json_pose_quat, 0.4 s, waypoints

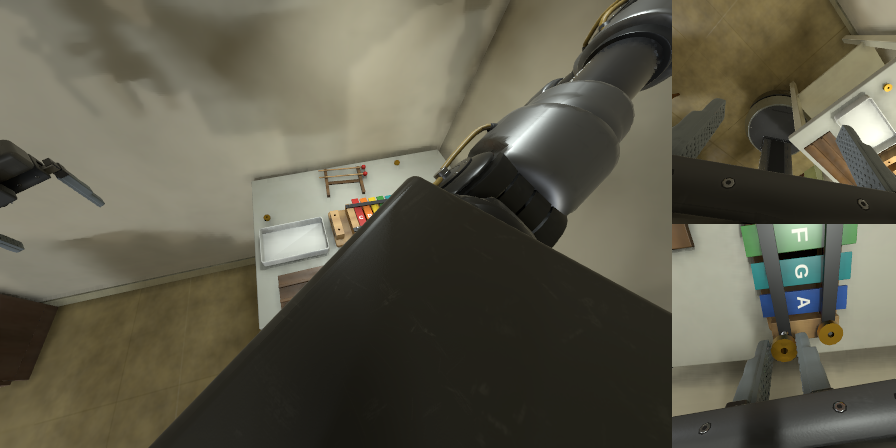R 67 -751 101, 0 0 -100, 88 -48 0, 24. L 589 102 373, 0 0 -100, 0 -100 0, 110. Base. Head -49 57. Camera 96 -53 688, 36 -41 -84, -75 -66 0
{"right": {"position": [0.067, -0.751, 0.101], "rotation": [0.002, 0.859, 0.511, -0.001], "gripper": 0.024}, "left": {"position": [0.589, 0.102, 0.373], "rotation": [0.000, -1.000, 0.000, 0.000], "gripper": 0.110}, "base": [0.000, 0.000, 0.000], "head": [-0.851, 1.001]}

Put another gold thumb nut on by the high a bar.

{"right": {"position": [0.067, -0.751, 0.096], "rotation": [0.003, 0.860, 0.511, -0.002], "gripper": 0.018}, "head": [-0.849, 1.001]}
